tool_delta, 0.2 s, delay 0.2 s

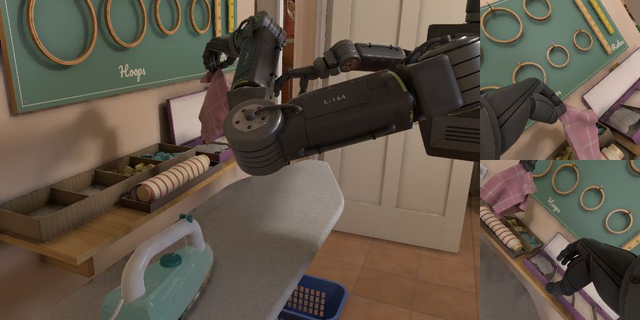R 135 195 1217, -41 91 5, -89 -42 20, 45, tips 13 11 105, 17 68 105, 4 68 105, -11 69 102, -23 70 92. L -51 93 1035, -30 80 52, 59 59 -56, 0, tips 15 -43 101, 14 -50 106, 3 -44 103, -10 -41 102, -23 -43 92. Base. Camera 1366, 0 30 95, 100 0 0

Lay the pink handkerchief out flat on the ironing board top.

R502500522509530512499t500500500i501500500m500501500r500500500l500500500 L508501496498510513500t502484490i503518493m501504498r500500500l500500500
